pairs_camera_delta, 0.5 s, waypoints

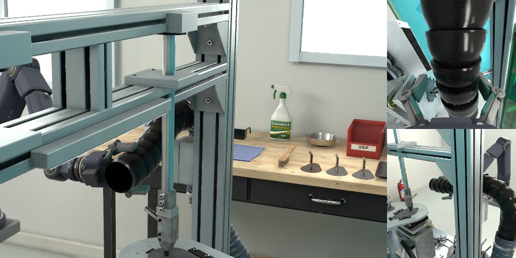R -113 87 1370, 90 -3 -43, -22 -89 -40, 96. Camera 1660, 2 -97 -23

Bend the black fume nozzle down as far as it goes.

position x=+2 y=+9 z=+5 rotation rx=+4.3 ry=-0.8 rz=+0.0
